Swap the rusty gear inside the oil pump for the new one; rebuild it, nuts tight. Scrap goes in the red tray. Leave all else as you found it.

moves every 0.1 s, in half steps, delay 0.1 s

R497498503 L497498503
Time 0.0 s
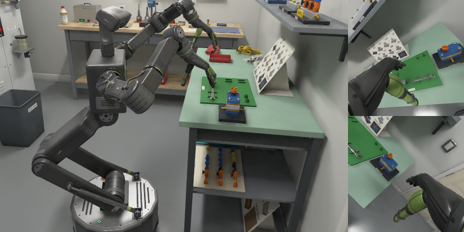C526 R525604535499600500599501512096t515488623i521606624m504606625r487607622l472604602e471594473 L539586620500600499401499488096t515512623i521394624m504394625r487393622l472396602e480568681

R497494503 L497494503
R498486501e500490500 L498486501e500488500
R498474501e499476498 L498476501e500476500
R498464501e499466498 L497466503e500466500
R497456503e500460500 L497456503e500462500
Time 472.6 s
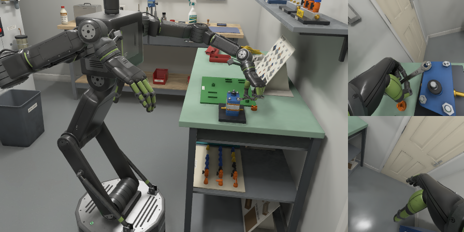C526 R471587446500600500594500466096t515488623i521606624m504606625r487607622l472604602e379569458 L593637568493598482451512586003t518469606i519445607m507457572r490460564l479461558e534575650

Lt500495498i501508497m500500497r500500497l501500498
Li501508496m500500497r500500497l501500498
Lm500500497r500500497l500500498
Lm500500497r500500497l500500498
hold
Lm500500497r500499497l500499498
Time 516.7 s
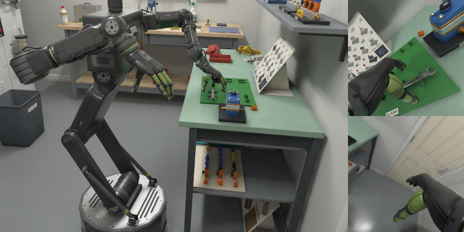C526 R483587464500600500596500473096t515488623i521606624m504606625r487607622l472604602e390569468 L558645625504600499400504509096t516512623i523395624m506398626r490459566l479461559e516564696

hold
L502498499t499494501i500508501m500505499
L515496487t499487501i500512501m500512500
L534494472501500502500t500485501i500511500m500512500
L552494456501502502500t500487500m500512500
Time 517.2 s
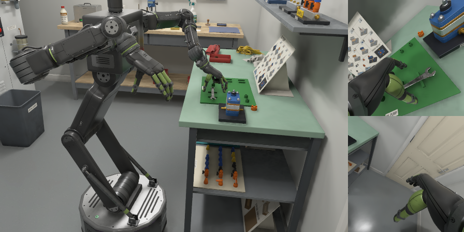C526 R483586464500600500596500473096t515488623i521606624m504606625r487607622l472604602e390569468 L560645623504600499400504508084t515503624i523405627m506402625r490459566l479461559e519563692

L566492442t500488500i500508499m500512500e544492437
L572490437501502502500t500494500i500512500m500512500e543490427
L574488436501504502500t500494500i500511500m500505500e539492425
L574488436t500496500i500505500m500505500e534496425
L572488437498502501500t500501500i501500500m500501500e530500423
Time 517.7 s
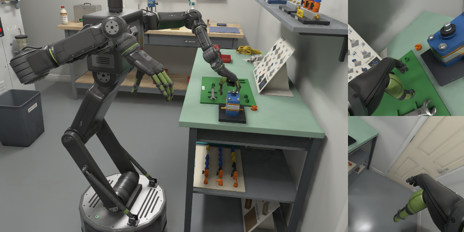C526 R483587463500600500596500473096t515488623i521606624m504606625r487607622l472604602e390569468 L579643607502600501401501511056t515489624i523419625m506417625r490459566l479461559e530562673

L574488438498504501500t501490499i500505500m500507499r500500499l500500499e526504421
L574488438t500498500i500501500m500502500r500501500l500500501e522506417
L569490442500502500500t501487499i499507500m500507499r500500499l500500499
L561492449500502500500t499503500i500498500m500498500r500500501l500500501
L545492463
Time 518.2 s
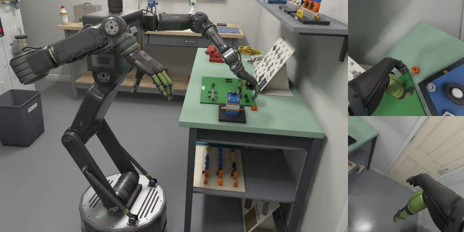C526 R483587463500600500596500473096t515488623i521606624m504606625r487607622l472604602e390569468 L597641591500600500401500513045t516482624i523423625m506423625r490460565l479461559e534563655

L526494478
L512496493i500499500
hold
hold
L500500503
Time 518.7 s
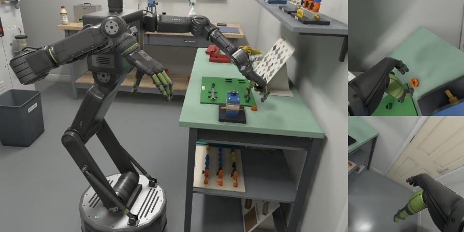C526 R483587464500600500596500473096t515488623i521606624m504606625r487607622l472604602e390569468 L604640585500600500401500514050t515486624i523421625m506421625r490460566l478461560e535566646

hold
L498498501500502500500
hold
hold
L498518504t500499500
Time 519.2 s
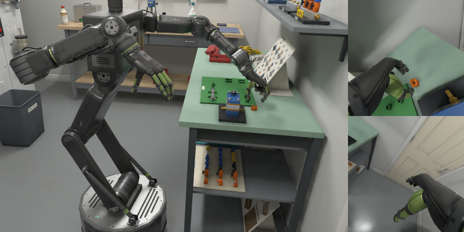C526 R483587463500600500596500473096t515488623i521606624m504606625r487607622l472604602e390569468 L604641584500600500401500515050t515486624i523421625m506421625r490460566l478461560e535566646

L498538504t501491500i500504500m500503500r500500499l501500499
L497542503t500498500i500502500m500502500r500501500
L498532501t501489499i500505499m500505499r500500499
L497526503t500503500i500499500m500500501r500500501
L497520503i500499500e500508487
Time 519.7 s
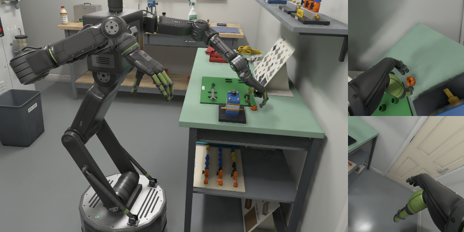C526 R483587464500600500596500473096t515488623i521606624m504606625r487607622l472604602e390569468 L604649585500600500401500515042t515480624i523424625m506423625r490460566l479461559e535571645

L497510503m500498501
hold
hold
hold
Lt500495500i500505500m500505500
hold
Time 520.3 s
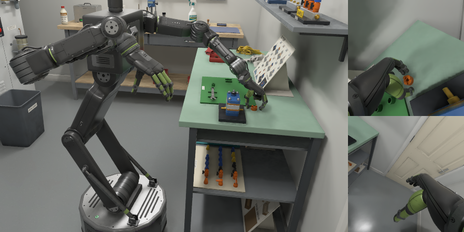C526 R483587464500600500596500473096t515488623i521606624m504606625r487607622l472604602e390569468 L604652585500600500401500515044t515483624i523424625m506423626r490460567l479461559e535572644

Lt500495500i500505500m500506500
Lt500496500i500504500m500506500
Lt500497500i500504500m500506500
Lt500497500i500504500m500506500
Lt500497500i500504500m500506500
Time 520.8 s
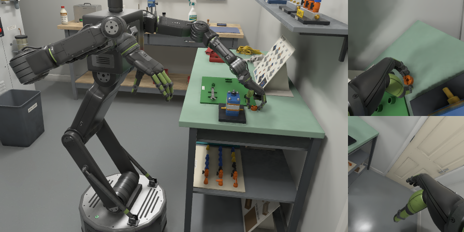C526 R483587463500600500596500473096t515488623i521606624m504606625r487607622l472604602e390569468 L604652585500600500401500515029t515476624i523431625m506433626r490460567l479461559e535572644

Lt500496500i500504500m500506500
Lt500501500i500504500m500501499
Li500504500m500500499
Li500505500
Lt500492499i500502499m500504499r500500499
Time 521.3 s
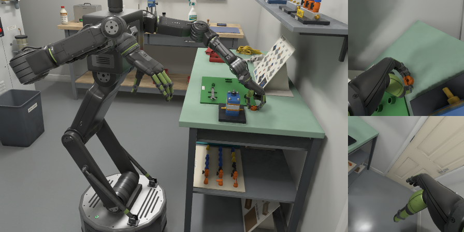C526 R483587463500600500596500473096t515488623i521606624m504606625r487607622l472604602e390569468 L604652585500600500401500515027t515478624i524437626m506435625r490460567l479461559e535572644

Lt502478495i499507498m500510497r500500497l500499498
Lt502477494i499507497m500510496l500500497
Lt502477493i498510497m499511496r500500497l501500497
Lt502476492i498511496m499512495r500500497l501499498
Lr500500497l501499498
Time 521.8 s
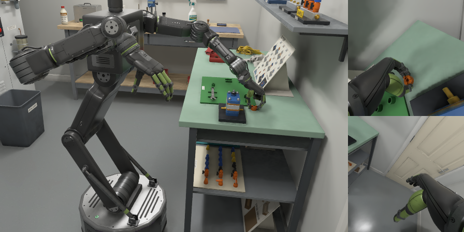C526 R483587464500600500596500473096t515488623i521606624m504606625r487607622l472604602e390569468 L604652585500600500401500515022t516474624i524436625m506437625r490460563l479460556e535572644

Lr500500497l500500498
Li498512496r500500497l500500498
L498488501
L498468501r500499497l500499498
L497446503
L494430502
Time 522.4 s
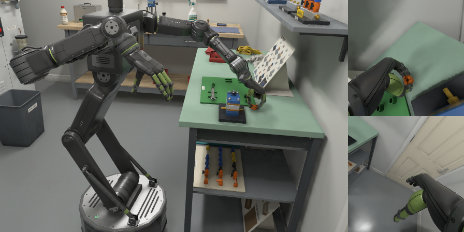C526 R483587463500600500596500473096t515488623i521606624m504606625r487607622l472604602e390569468 L604649584500600500401500515022t516474624i523436625m506437625r490460559l479460553e535570644

L490416501500498500500r500499499l500499499
L485406497e500444513
L474404493t502475492m500513494r500499499e497442515
L459410488t502472490i498514495m500515493r499499499e494442515
L442426483t502475492i499513496m500513494
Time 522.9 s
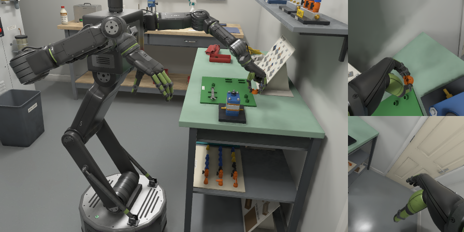C526 R483587464500600500596500473096t515488623i521606624m504606625r487607622l472604602e390569468 L600627583501600500401501514022t516474624i523436625m506437625r490458557l478458551e535557650

L424446475t502472490i498514495m499515493r500499499
L413466471t502469488i498516494m499516492
L413476471t503467487i497516494m499517492
L425494476498498501500
L450516484e501498486
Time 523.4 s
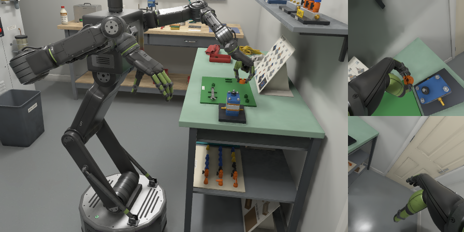C526 R483587463500600500596500473096t515488623i521606624m504606625r487607622l472604602e390569468 L578613576501600500401501514022t515474624i524437625m507437625r490457556l478458551e533546652

L474528493t503470489i498514495m499515493
L489528499t502477493i498511497m499512495
L496520501
L498510501
Li498511496
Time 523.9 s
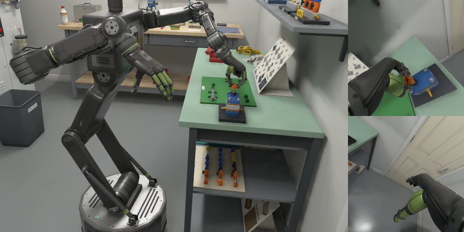C526 R483587464500600500596500473096t515488623i521606624m504606625r487607622l472604602e390569468 L573619574500600500401500513022t515474624i524437625m506437625r490457556l478458551e534548651

hold
hold
hold
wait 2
L497502503
L496508501500500497500
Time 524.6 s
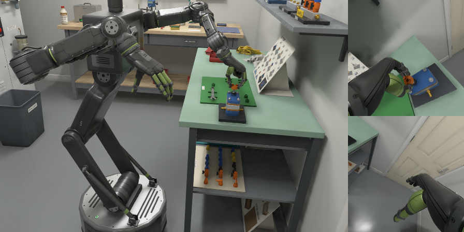C526 R483587463500600500596500473096t515488623i521606624m504606625r487607622l472604602e390569468 L574620574500600500401500513022t515474624i523437625m506437625r490457556l478458551e534549651

L497510500
L497508500
L497506503
L498508504t502473491i498512496m500513494
Lt503470489i498514495m500515493
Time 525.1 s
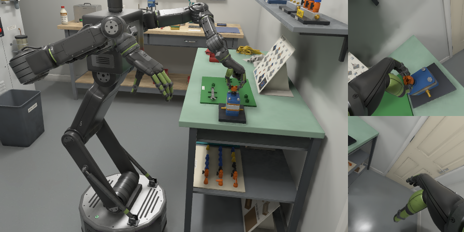C526 R483586464500600500596500473096t515488623i521606624m504606625r487607622l472604602e390569468 L573622573501600500401501513022t515474624i523437625m506437625r490457556l478458551e534550650

Lt503467487i498516494m500517492
hold
hold
L500508503
L498512501
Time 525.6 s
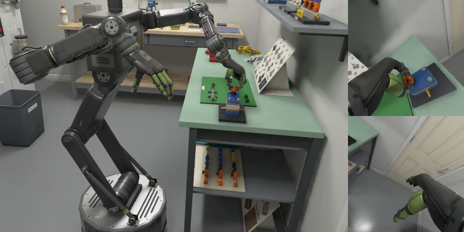C526 R483587464500600500596500473096t515488623i521606624m504606625r487607622l472604602e390569468 L573622574501600500401501513022t515474624i524438625m508437625r490457556l478458551e534550650

L497514503
L498516504
L498518504
L498522504t505466487i498514495
L498524504
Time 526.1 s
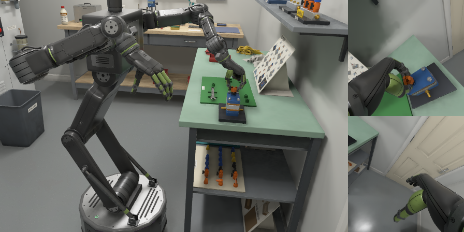C526 R483586464500600500596500473096t515488623i521606624m504606625r487607622l472604602e390569468 L573623573502600500401502513022t514474624i524438625m508437625r490457556l478458551e534551650

L498524504
hold
L497516503
hold
hold
Lt506466486
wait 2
L497512503
L497508503
L498504501
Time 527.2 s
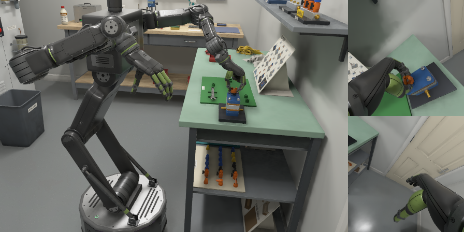C526 R483586464500600500596500473096t515488623i521606624m504606625r487607622l472604602e390569468 L573624574502600500401502513022t515474624i525438625m508437625r490457556l478458551e534552650

L498500501
L497496503t507466487m497517492
L497494503
L498494501
Lt504470489i497514495m500514494
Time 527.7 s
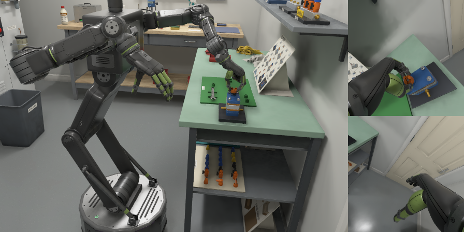C526 R483587463500600500596500473096t515488623i521606624m504606625r487607622l472604602e390569468 L573624574501600500401501513021t517474624i525437625m505438625r490457556l478458551e534551650

Lt504466487i497515494m500515493
L498494501
Lt502474491i497512496m500512495e499492498
Lt501491498i499504499m501504499
Lt500502500i500499500m501499500
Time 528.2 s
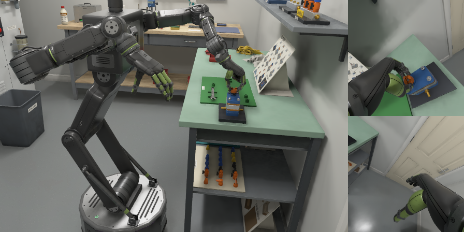C526 R483587464500600500596500473096t515488623i521606624m504606625r487607622l472604602e390569468 L573624574501600500401501513022t518474624i524437625m505438625r490457556l478458551e534550650

Lt500503500i501497500m500497500
Lt500504500i501496500m500495500
Lt499513500i500485500m500484500r500500503l501502502
Lt498510500i500487500r500501504l501503503
Lt498506500i499491500m501491500r500502507l500502505
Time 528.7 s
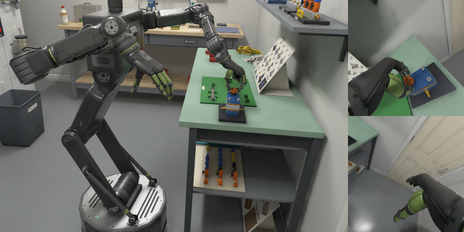C526 R483587463500600500596500473096t515488623i521606624m504606625r487607622l472604602e390569468 L573623573501600500401501513036t517481624i525430625m505430625r490457556l478459552e534550650

Lt499500500r500501504
Lt499499500r500500504l500500502
Lr500500502l501500502
Lr500500502
Lr500500502l500500502
Ll500500502
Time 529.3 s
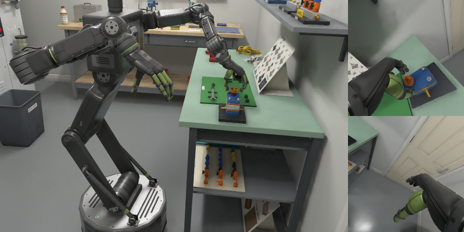C526 R483587464500600500596500473096t515488623i521606624m504606625r487607622l472604602e390569468 L573623574501600500401501513050t515486624i524421625m506421625r490459565l479461559e534550650

Lr500501501
L500494503t500506500i500494500m500494500
L498480504t500518500i500482500m500482500
L497460503t500525499i500476499m500474500
L491446502i500482499
L483440504i500491498
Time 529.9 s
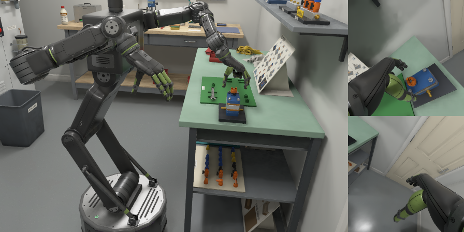C526 R483587464500600500596500473096t515488623i521606624m504606625r487607622l472604602e390569468 L573616574501600500401501513096t515510624i524397625m506396626r490460566l479461559e533547651

L458446509e490462513
L434454511e489462515
L419462513i500497499e489468515
L414468512e489470512
L419472513
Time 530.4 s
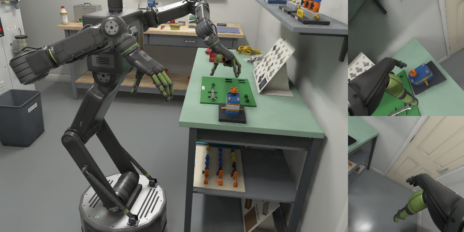C526 R483587464500600500596500473096t515488623i521606624m504606625r487607622l472604602e390569468 L556605576502600500401502513096t515512623i524397625m506394625r490460566l479461559e530538655

L429476512
L448482510
L467488507
L483494504
L493498504
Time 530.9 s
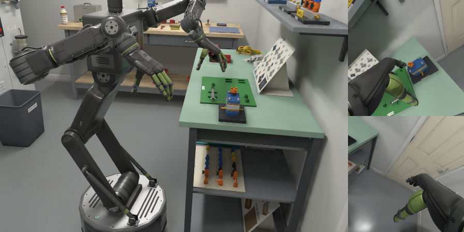C526 R483587463500600500596500473096t515488623i521606624m504606625r487607622l472604602e390569468 L544601578501600500401501513096t515512623i524396625m506394625r490460566l479461559e529534656

hold
hold
hold
hold
hold
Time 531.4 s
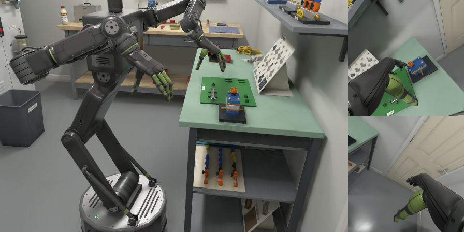C526 R483587464500600500596500473096t515488623i521606624m504606625r487607622l472604602e390569468 L543601578501600500401501513096t515512623i524396625m506394625r490460566l479461559e529534656

hold
hold
hold
hold
hold
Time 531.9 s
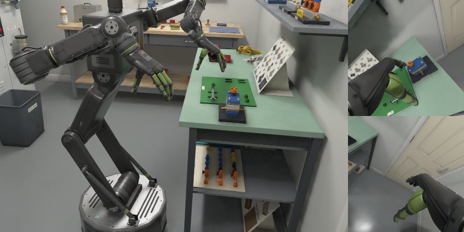C526 R483587464500600500596500473096t515488623i521606624m504606625r487607622l472604602e390569468 L543601578501600500401501513096t515512623i524396625m506394625r490460566l479461559e529534656

done
